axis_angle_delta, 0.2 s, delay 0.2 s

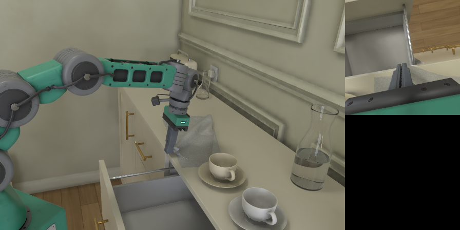R 570 -218 887, -10 13 -99, 67 74 3, 2. Camera -287 -602 1418, 84 37 -39, 42 -91 4

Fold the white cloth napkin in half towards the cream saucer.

position: -1.3 -4.1 2.8; rotation: -0.67 -0.12 0.73 1.7; gripper: 0.4
